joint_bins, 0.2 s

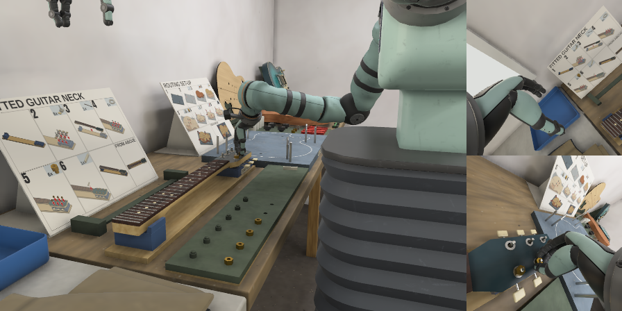R joints 16 32 -22 103 42 -123 125, 440 -325 58, 0 2 -100, 52 -85 -2, 7, tips 12 29 104, 20 49 105, 5 48 104. L joints 77 75 -53 110 101 -95 82, 501 254 389, 0 0 -100, -100 0 0, 70, tips 12 2 105, 18 -80 105, 3 -81 105. Torso joints 385. Base. Camera 77 774 329, 32 -92 -24, -94 -33 0

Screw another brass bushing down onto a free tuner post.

137 84 160 103 114 75 181 0 128 128 128 128 128 128 128 128 128 128 128 128 128 128 128 128 221 128 128 128 128 128 128 128 128 128 128 128 128 128
